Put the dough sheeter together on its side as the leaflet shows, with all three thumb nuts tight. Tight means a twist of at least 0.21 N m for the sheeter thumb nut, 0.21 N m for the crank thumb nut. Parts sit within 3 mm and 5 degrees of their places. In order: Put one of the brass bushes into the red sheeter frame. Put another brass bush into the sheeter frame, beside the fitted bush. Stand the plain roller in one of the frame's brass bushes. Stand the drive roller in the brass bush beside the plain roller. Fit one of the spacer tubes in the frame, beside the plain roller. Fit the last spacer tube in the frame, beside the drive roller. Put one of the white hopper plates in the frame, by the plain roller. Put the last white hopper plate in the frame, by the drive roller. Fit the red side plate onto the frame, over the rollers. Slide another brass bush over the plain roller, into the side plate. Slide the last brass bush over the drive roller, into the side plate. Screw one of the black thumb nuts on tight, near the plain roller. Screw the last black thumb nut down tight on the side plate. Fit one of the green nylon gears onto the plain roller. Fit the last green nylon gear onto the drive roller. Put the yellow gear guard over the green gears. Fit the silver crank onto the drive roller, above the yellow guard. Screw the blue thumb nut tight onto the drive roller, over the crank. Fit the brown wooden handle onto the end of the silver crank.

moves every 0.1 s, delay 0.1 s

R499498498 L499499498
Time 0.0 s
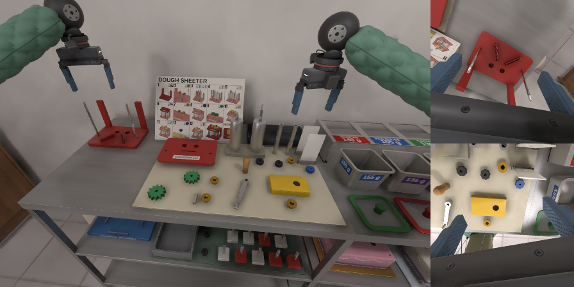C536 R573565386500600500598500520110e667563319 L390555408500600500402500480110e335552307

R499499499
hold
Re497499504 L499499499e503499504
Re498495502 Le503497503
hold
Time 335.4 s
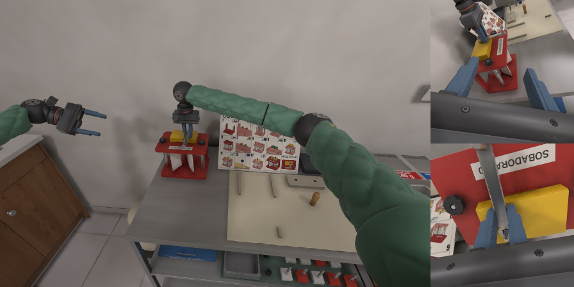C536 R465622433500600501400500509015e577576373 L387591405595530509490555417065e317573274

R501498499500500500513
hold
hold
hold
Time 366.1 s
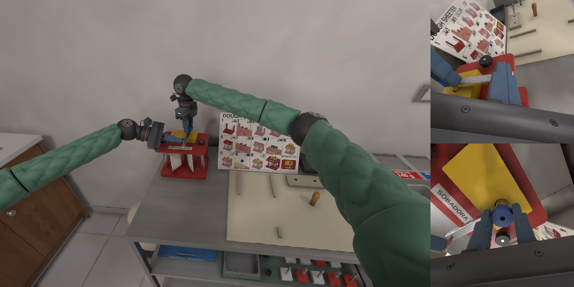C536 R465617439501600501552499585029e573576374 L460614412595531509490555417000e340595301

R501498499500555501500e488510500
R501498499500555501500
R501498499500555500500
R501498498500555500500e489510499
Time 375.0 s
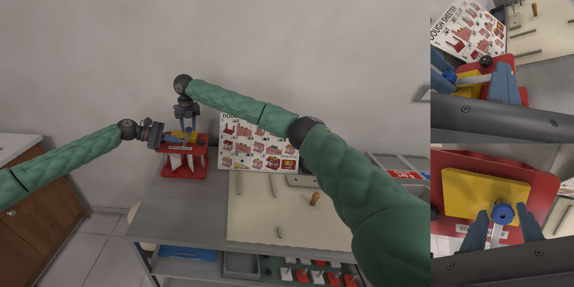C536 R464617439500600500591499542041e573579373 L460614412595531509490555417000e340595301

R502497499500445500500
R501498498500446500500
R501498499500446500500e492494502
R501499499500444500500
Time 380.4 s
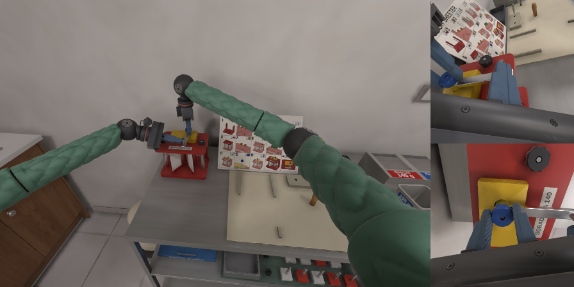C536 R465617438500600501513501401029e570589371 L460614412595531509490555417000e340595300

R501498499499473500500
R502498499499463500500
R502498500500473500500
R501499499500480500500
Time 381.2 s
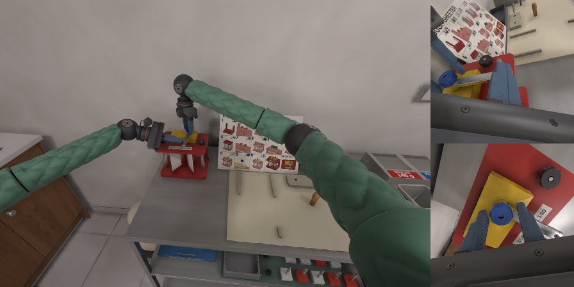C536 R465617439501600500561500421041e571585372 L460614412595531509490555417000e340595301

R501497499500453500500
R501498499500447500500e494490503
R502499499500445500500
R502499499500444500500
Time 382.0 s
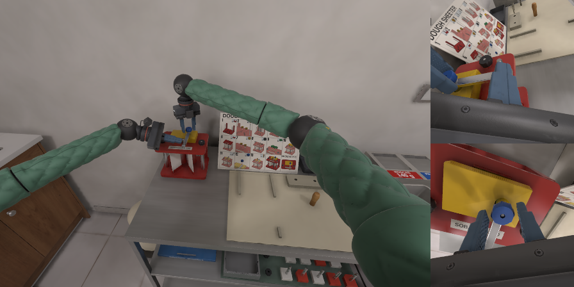C536 R465617438501600500585500552041e573578373 L460614412595531509490555417000e340595301

R502497499500444500500
R502498499500445500500e493494502
R502498499500448500500
R502498499500466500500
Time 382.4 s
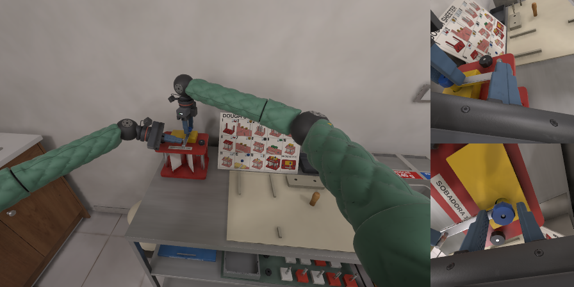C536 R465617438500600500522499598041e574575374 L460614412595531509490555417000e340595301

hold
R501498499
R500498499500500500475
hold
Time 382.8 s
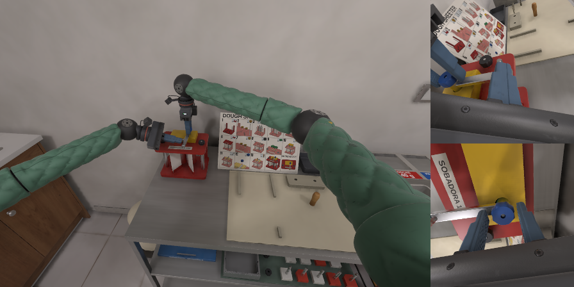C536 R465617438500600500502500600041e574574374 L460614412595531509490555417000e340595301

hold
hold
R502498499
hold
hold
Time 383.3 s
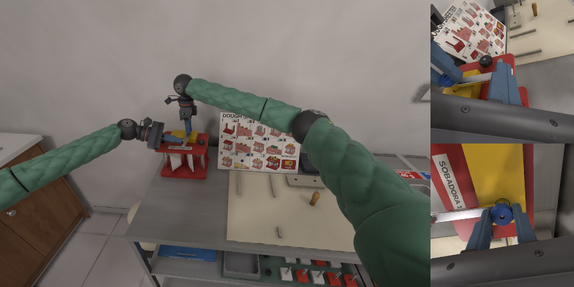C536 R465617438501600500501500600030e574574374 L460614412595531509490555417000e340595301

hold
R501498499500523500500
R501498499500545500500e489507500
R501498499501556500500
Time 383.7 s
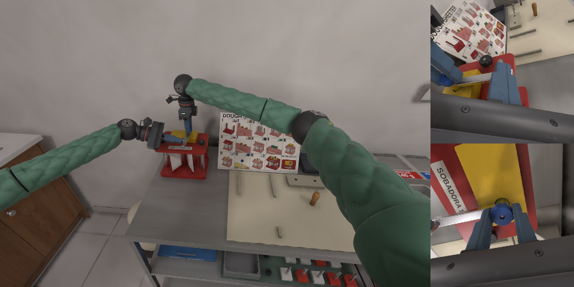C536 R465617438501600500523500597030e574574374 L460614412595531509490555417000e340595301

R501498498501553500500
R501498498501541500500e490507500
R501498499500527500500
R501498499500521500500
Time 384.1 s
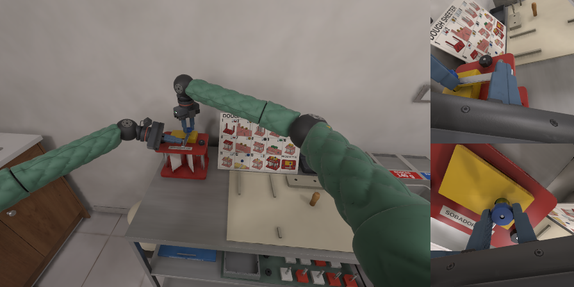C536 R465617438500600500577499564030e574577373 L460614412595531509490555417000e340595301

R501498499500519500500
R501498499500519500500
R501498499500519500500
R501498498500519500500
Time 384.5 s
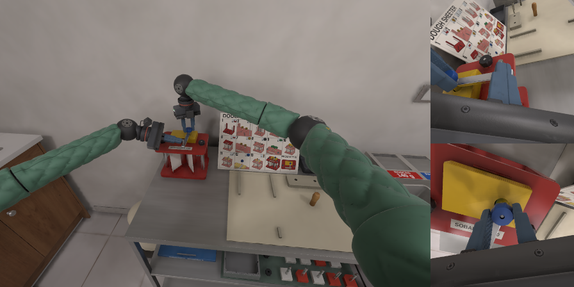C536 R465617438500600500591500541030e573579373 L460614412595531509490555417000e340595301

R501498498500520500500e490502501
R502498499500499500500
R502498499500491500500 L502498499
hold
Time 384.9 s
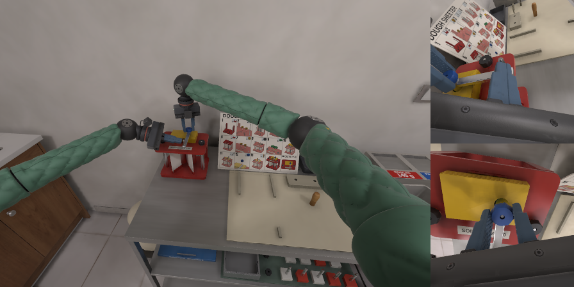C536 R465617438500600500595500532030e573579373 L460614412595531509490555417000e340595301

hold
hold
R501499499500506500500
R501498499500511500500
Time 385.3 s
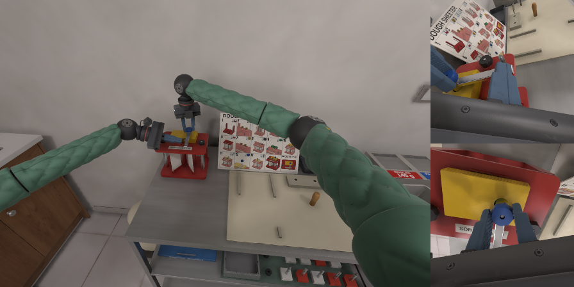C536 R465617438500600500595500532030e573579373 L460614412595531509490555417000e340595301

R501498499500514500500
R501498498500515500500
R501498498500516500500
R501498498500514500500
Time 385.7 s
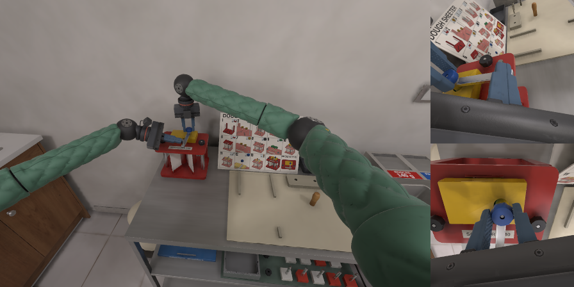C536 R465617438501600500599499513030e573580373 L460614412595531509490555417000e340595300

R501498499500509500500
hold
hold
hold
R501498499501507500500
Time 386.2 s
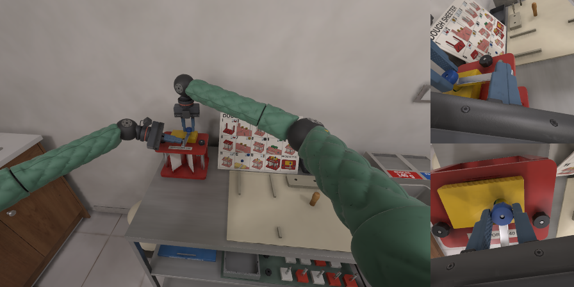C536 R465617438501600499600499503030e572581373 L460614412595531509490555417000e340595301

R501498499501513500500
R501498499500515500500
R501498498500514500500
R501498498500509501500
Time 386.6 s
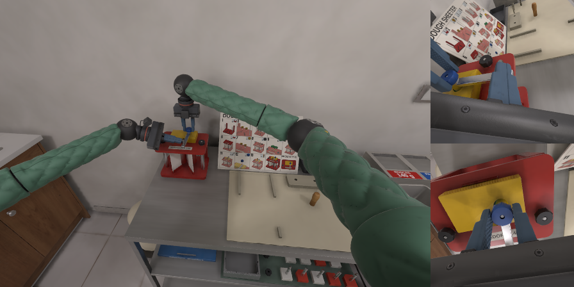C536 R465617439501600500599499489030e572582373 L460614412595531509490555417000e340595301

hold
hold
R501499499500500500500
hold
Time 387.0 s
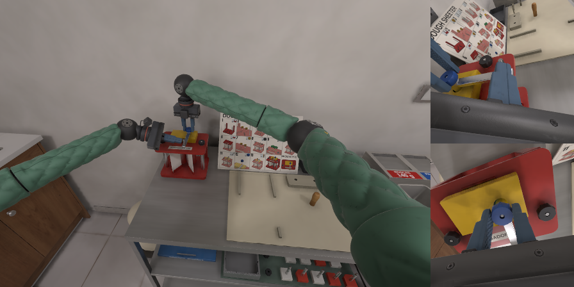C536 R465617438500600500598500481028e572582373 L460614412595531509490555417000e340595301

hold
hold
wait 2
R502500499500520500500
R502500499500541500500e488508500
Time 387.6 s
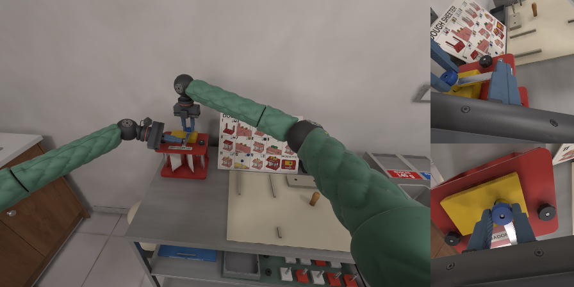C536 R465617439500600500598500481028e572582373 L460614412595531509490555417000e340595301

R501499499500552500500
R502498499500486500500 L502498498
L503498498
R502498499
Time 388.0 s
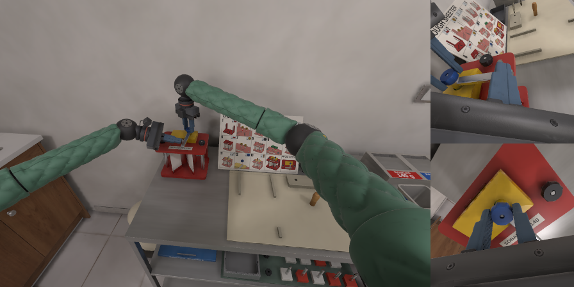C536 R465617439500600500584500445029e572585372 L460614412595531509490555417000e340595301

hold
hold
R502498499500507500500
R502498499500512500500
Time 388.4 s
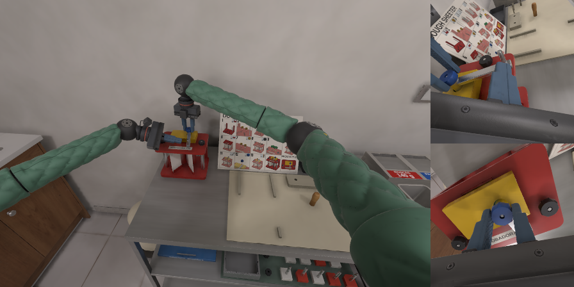C536 R465617439500600499595500468028e572584372 L460614412595531509490555417000e340595301

R502498498500515500500
R502498498500515500500
R502498499500515500500
R502498499500514500500
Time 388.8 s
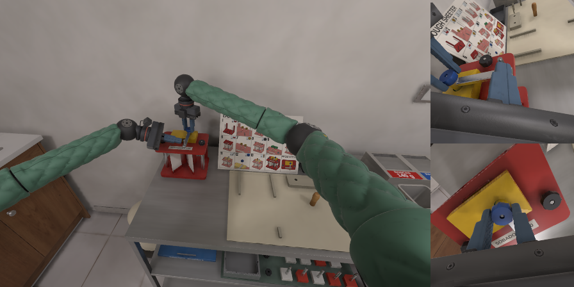C536 R465617439500600500587500451028e572585372 L460614412595531509490555417000e340595300

R501498499500510500500
hold
hold
R501498499500502500514
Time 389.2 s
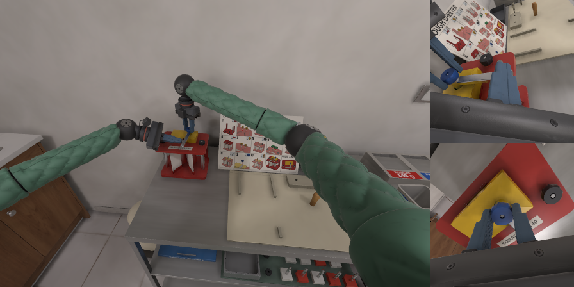C536 R465617438500600500581500442028e572586372 L459614412595531509490555417000e340595300

hold
hold
hold
hold
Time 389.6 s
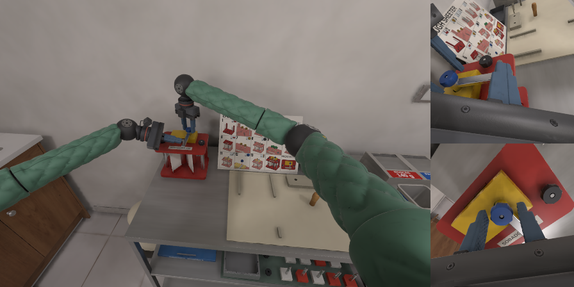C536 R465617439500600500581500441042e571586372 L460614412595531509490555417000e339595301

hold
hold
hold
hold
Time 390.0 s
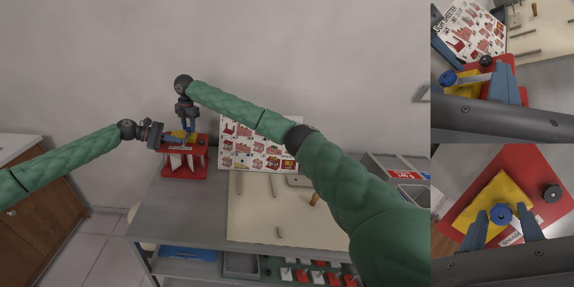C536 R465617439500600500580500440042e571586372 L460614412595531509490555417000e340595301

R502486499 L492495499
R504472498500500500506e494485504 L481491498500500500540
R514459493500496500500e510468505 L472488496500500500540
R528455486500492500500e528459503 L469486495500500500540
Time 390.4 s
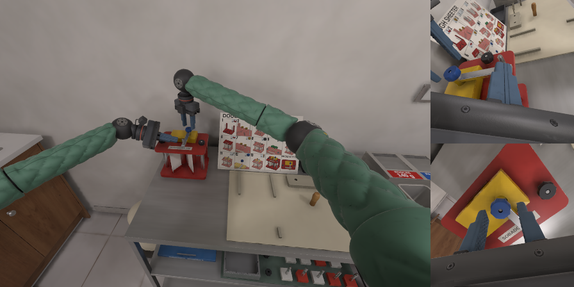C536 R466610438500600500581500441042e571583372 L455612412595531509490555417010e338594299

R546462480500488501500e546465497 L463480495500500500529
R557475475499485501500e552482491 L458476494
R563490473499483500500 L451472494
R564500472499482500500 L447469495e487487487
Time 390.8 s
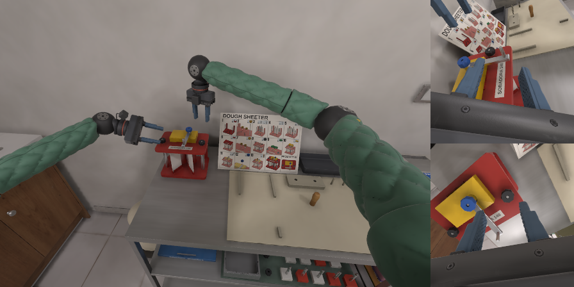C536 R484597430500600500590501456048e591569371 L438604410595531509490555417050e331591292

R564509470499481500500 L447469495e488485489
R562513470499482500500 L454473495
R564516470499482500500 L464480496
R561516471499482500500e552505469 L480487498
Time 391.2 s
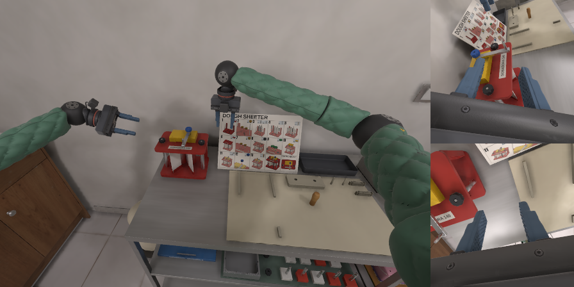C536 R510601419500600500598501481048e617571361 L416593408595531509490555417050e324584284

R561517471500482500500 L493493499
R563519470500483500500
R561520470499483500500
R562519470499483499500
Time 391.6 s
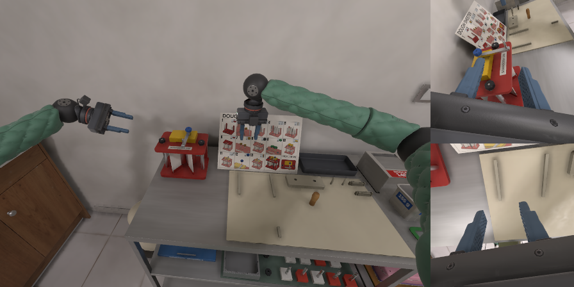C536 R534609407499600501600501506048e640573346 L413591408595531509490555417050e322583283

R560519471500483500500
R559520472500483500500
R558521472500483500500 L499499499
R558522472499483499500e536490452
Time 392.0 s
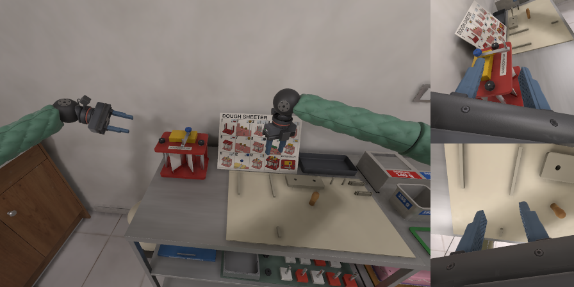C536 R559618396499600500595501531048e661572325 L413591409595531509490555417050e322583283

R557522472499483499500e532486453
R556523473500483500500
R555528474500484500500
R551533475500485500500
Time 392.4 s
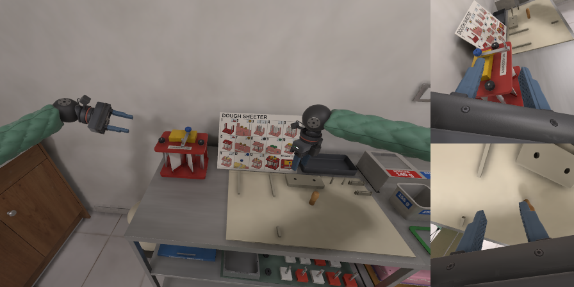C536 R583628385499600500584500554048e676566303 L412590409595531509490555417050e322583284

R543537479500487500500
R536538482500489500500
R523533488500493499500
R514525492500496499500
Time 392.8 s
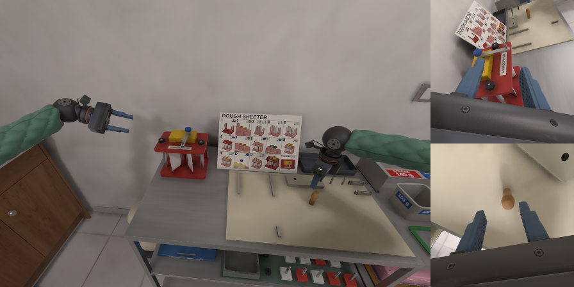C536 R600643377499600500574501568048e683561286 L412590409595531509490555417050e322583284

R506516495
R503508497
R500504498
R499502498
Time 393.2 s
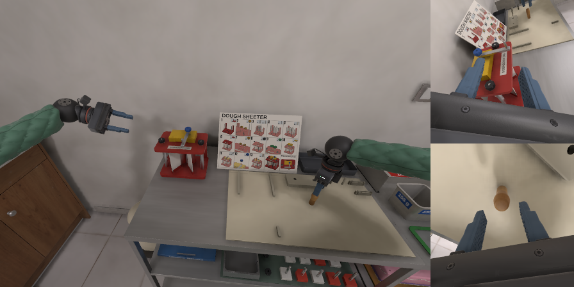C536 R603650376500600499572500569048e684561284 L412591409595531508490555417050e322583284

hold
hold
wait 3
R498497499 L497498498
hold
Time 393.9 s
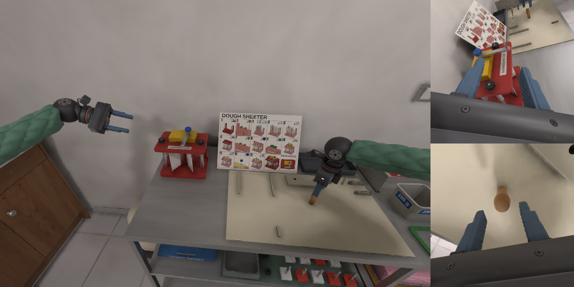C536 R603651376500600500572500569048e684561284 L412590409595531509490555417050e322583284

hold
hold
R499501499
R499510500501500500500
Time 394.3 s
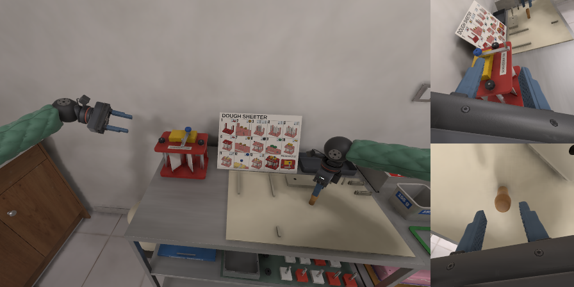C536 R602651376500600500572500569048e684561284 L412590409595531509490555417050e322583284

R499519501
R499522501
R499521500
R499519498
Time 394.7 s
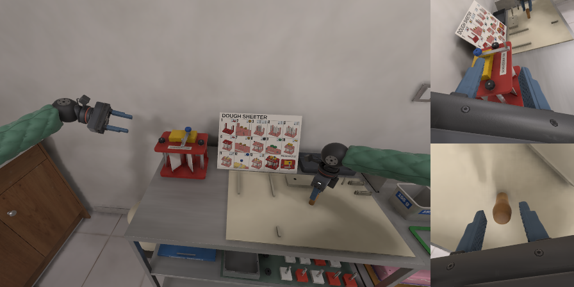C536 R602659377500600500572500569048e683563286 L412590409595531509490555417050e322583284

R499515498
R499508499
R499501499500500500460
R499498499500500500460
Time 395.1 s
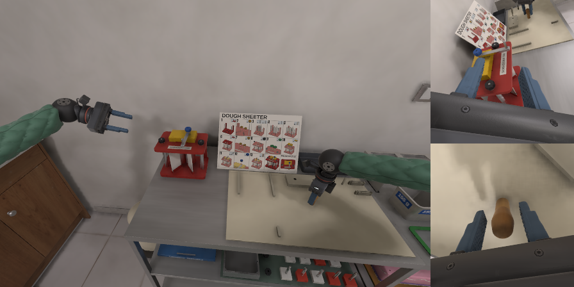C536 R602665376500600500572500569048e682565288 L412590409595531509490555417050e321583284

R500498499500500500460
R500498499501500500460
R499498499501500500473
R499498499500500500500
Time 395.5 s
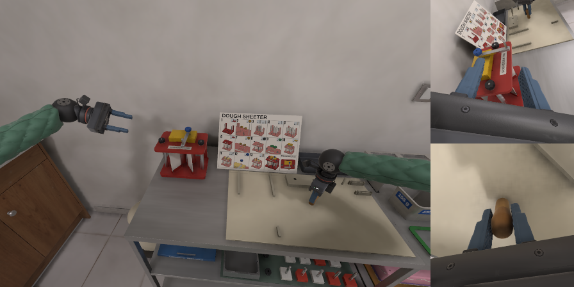C536 R602665376500600501572500569026e682565287 L412590409595531508490555417050e322583284

hold
hold
R499496499
R498486499
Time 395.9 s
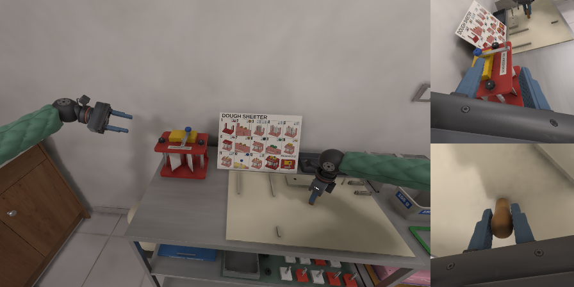C536 R602664376500600500572500569026e682565288 L412590409595531509490555417050e322583284

R495473500500499500500
R485459502500498500500
R472450504500496500500 L498499498
R460448509500494500500
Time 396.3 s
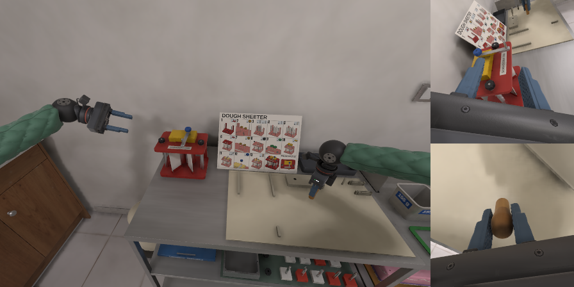C536 R598652377500600501571500570026e682564287 L412590409595531508490555417050e321583284

R452452512500493499500
R447458514500493499500e477515548
R444461513500492500500e474512551
R443463512500491500500
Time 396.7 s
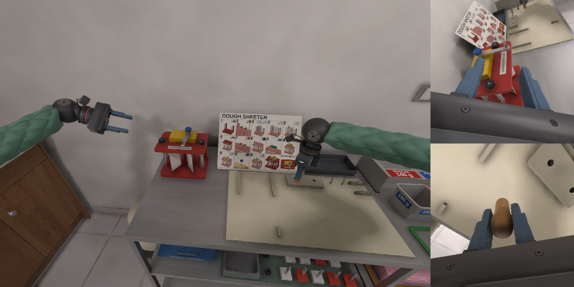C536 R578634383500600501563499577026e677568300 L411591409595531508490555417050e322583284

R443465512500491500500
R441465514500491500500
R440466515500492500500
R440467514500492500500
